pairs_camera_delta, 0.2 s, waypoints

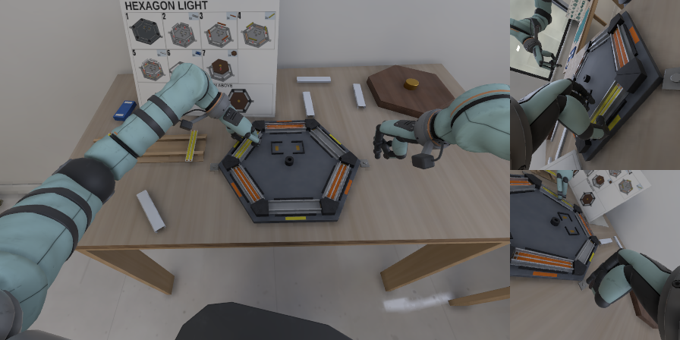R 270 -32 515, 3 59 81, -40 -73 55, 0, tips 18 37 67, 15 40 104, 5 37 62. L -19 -73 637, 23 42 88, -86 -33 39, 16, tips 14 -19 91, 14 -59 91, 6 -37 61. Base. Head 12 46. Camera 494, -3 -59 -81

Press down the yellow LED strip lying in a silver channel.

R: rotation rx=+0.0 ry=-0.1 rz=+0.0 thumb thumb_x=+1 thumb_y=+1 thumb_z=+0 index index_x=+0 index_y=+0 index_z=+0 middle middle_x=+0 middle_y=-1 middle_z=+0 | L: grip=+1 thumb thumb_x=-1 thumb_y=+0 thumb_z=+0 index index_x=+0 index_y=+0 index_z=+0 middle middle_x=+0 middle_y=+0 middle_z=+0 | base forward=+0 left=+0 turn_left=+0.0
